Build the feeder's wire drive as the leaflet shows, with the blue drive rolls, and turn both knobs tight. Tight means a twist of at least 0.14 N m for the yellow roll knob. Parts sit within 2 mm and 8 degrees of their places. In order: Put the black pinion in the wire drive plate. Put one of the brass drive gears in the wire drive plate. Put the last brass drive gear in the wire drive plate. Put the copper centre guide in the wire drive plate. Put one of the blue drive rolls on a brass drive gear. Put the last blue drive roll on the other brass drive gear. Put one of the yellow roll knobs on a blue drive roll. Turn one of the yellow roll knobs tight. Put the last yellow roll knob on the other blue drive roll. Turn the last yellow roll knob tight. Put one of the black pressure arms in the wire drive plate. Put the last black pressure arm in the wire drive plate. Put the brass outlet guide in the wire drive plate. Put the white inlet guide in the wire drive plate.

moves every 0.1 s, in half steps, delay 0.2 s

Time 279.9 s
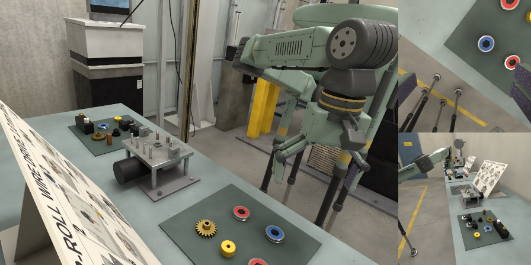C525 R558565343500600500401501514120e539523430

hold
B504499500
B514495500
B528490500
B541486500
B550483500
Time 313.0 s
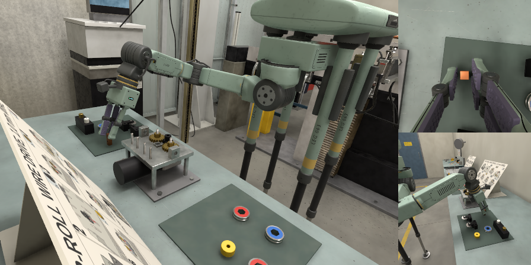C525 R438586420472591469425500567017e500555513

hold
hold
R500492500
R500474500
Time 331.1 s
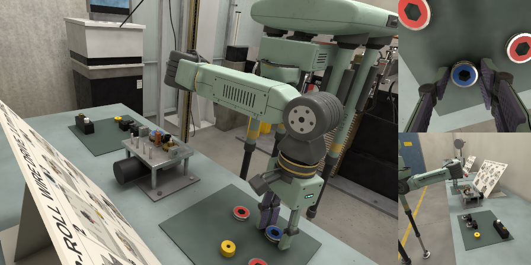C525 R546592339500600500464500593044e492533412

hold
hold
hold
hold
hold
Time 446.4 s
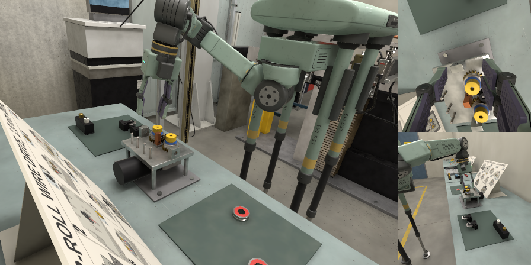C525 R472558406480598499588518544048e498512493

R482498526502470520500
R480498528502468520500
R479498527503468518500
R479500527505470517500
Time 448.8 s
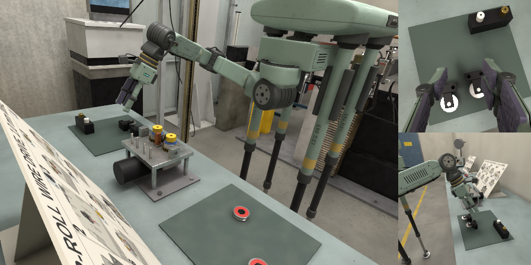C525 R444571445457588479452497588048e518542528

R489538514497480498500
R495536506498490499500
R499522502
R500506500
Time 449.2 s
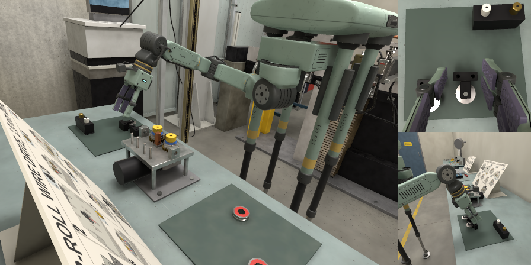C525 R441579449464588470436500577048e521552531

hold
hold
R502516501
R502530501
R502534501
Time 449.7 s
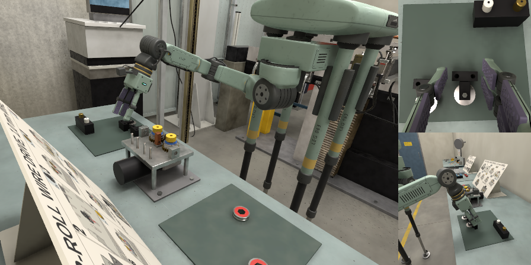C525 R441581449464588469435500576048e521554531

R499528502
R500522500
R500516500
hold
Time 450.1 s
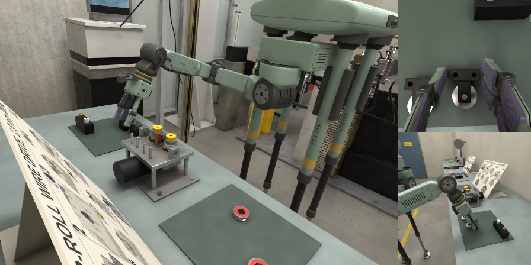C525 R441588449464588469435500576048e522558532

hold
R500500500500502500481
hold
hold
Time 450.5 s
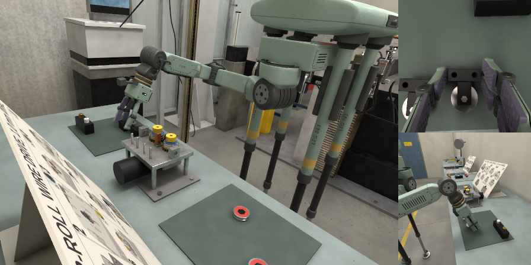C525 R441590449464588469435500576048e522559532

hold
hold
hold
R500498500
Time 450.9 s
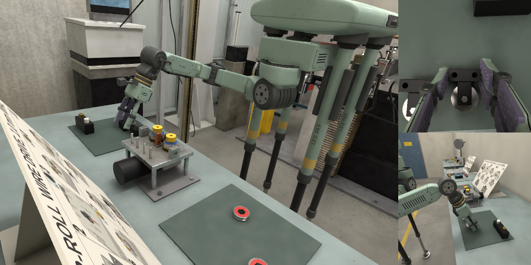C525 R441590449464588470436500577042e522559532

R500482500
R501462498
R502444497
R505432491
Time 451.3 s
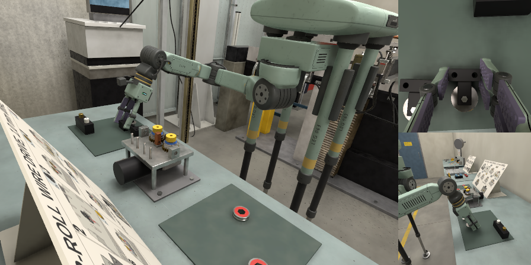C525 R441588449464588470436500577041e522558532

R514432463500498500500
R525440433
R533446417
R535450415
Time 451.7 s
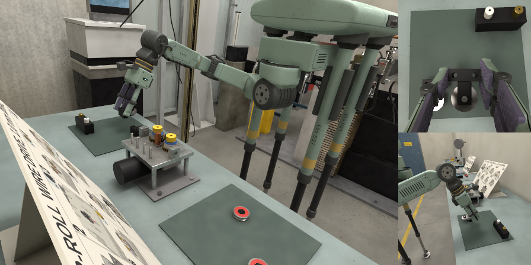C525 R442575446464588469436500576041e519550530

R538452410500498500500
R538456410
R539458406498498499500
R538466405
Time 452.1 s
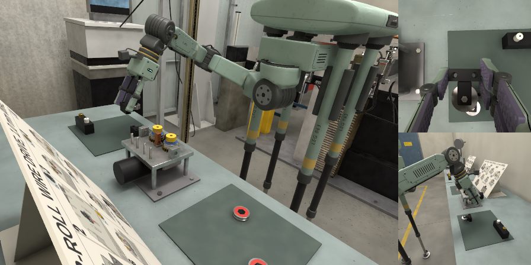C525 R450564427464588470435500576041e510539522

R539476403499496502500
R539486403
R538498407
R535508415498498499500
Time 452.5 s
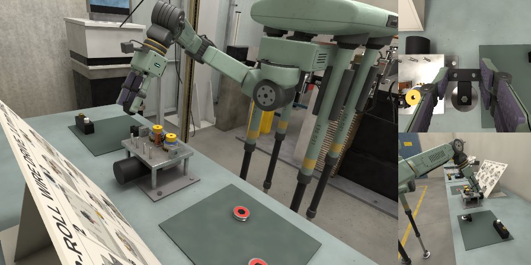C525 R459557406465588469434500575041e501529509

R524518445e475500457
R512524472
R505520491
R501512498
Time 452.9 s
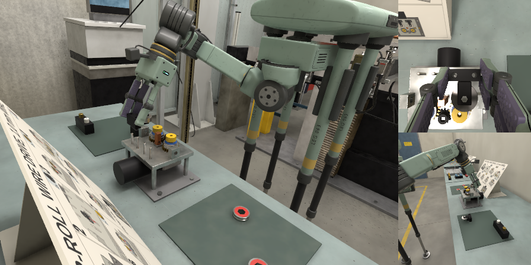C525 R466558388465588469433500574041e494524496

R500506500
hold
hold
hold
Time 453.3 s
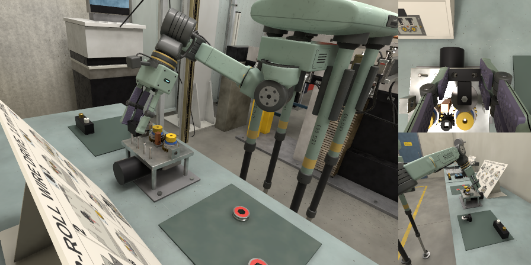C525 R466561387466588468433501574041e493526495

R499504502
R498510503
R500512503
R502510501
R500512500
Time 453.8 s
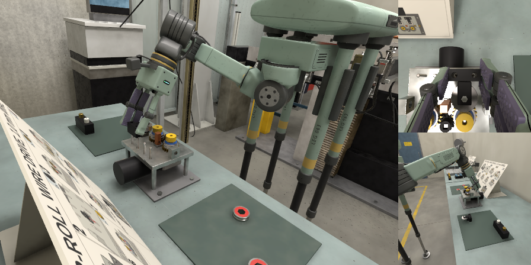C525 R466563387466588468433501574041e493526495

R500518500
R500522500
R500526500
R500522500
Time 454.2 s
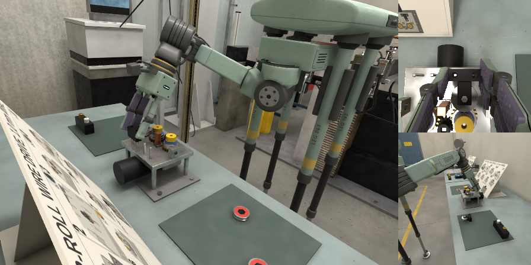C525 R466566387466588468433501574041e493528496

R502516501
R502508501
hold
hold
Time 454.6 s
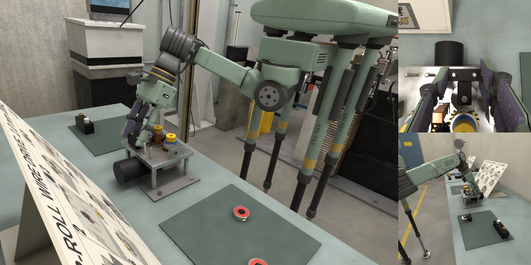C525 R466571387465588468433501574041e492530496

R500504500500500500510
R500504500500500500505
R500502500
hold
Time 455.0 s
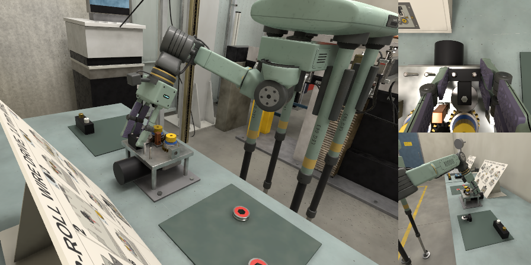C525 R466571387466588468433501574043e492530496

R500488500
R500466500
R498450509502500501500
R493446525503502502500
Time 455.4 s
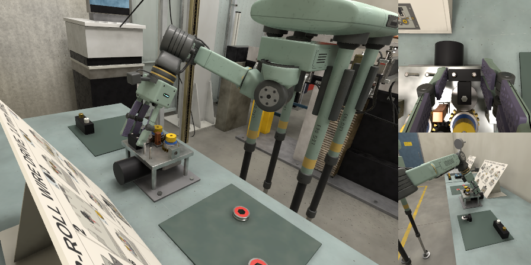C525 R466569387465588468433501574047e493529496

R487456548508504503511
R479474578512506507500
R476494594511508509500
R475510598508508506500
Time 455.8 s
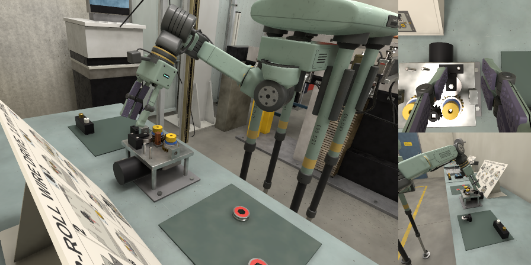C525 R464559395463589472434496575050e496524499

R475520595506506502500
R478530592501504498500
R479542591495502496500
R480550586492502494500
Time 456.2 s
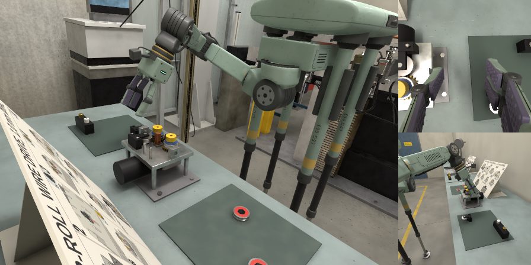C525 R459561416458588479438489578058e505527513

R481554575491502493500
R485560567491500493500
R488554547492500497500
R494544523497500498500
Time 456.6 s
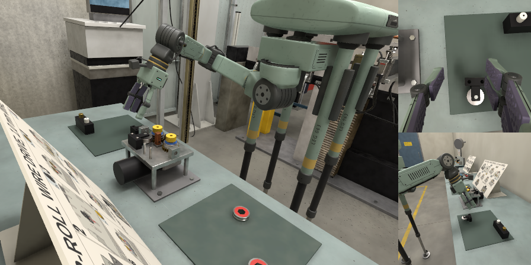C525 R455573434462589473439498579058e516541527

R498528509
R500512503
hold
hold
